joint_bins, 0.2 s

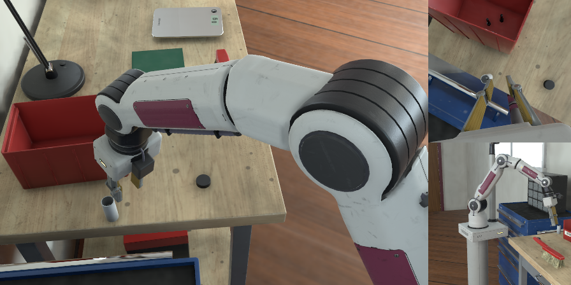R joints -35 28 92 -3 45 10, 516 338 85, 24 12 -96, 45 -89 0, 36. Camera -24 323 758, 65 -20 -73, -29 -96 0

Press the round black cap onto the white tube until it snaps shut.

144 123 140 134 122 106 72
